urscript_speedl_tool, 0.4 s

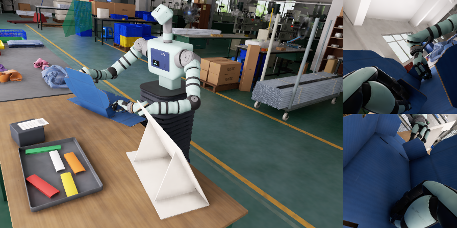R -455 648 1510, -2 100 -2, 53 -1 -85, 0, tips 13 34 103, 17 44 104, 3 47 104. L -269 608 1365, -57 74 36, 74 65 -16, 1, tips 13 -32 105, 18 -46 106, 4 -46 105. Base. Camera 1462, 4 40 91, 100 -10 0

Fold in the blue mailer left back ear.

speedl(in_tool([0.000, 0.000, 0.000, 0.00, 0.00, 0.00]), a=5) # right
rq_move(236) # right
set_thumb([0.000, -0.001, 0.000]) # right
set_index([0.000, 0.003, 0.000]) # right
set_middle([0.000, 0.000, 0.000]) # right
speedl(in_tool([0.008, -0.050, 0.056, 0.04, -0.20, -0.10]), a=5) # left
rq_move(249) # left
set_thumb([0.000, 0.000, 0.000]) # left
set_index([0.000, 0.000, 0.000]) # left
set_middle([0.000, 0.000, 0.000]) # left
set_base([0.000, 0.000, 0.000])
